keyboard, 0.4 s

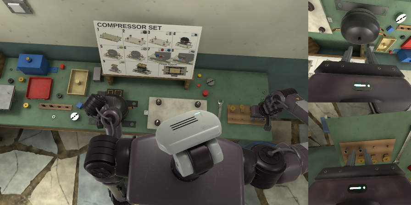R 503 1285 356, 0 100 0, -100 0 5, 24. L -209 1128 392, 3 91 41, -100 0 6, 44. Base. Camera 1339, 0 95 32, 100 0 0

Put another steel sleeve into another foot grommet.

R> a1 f1 w1
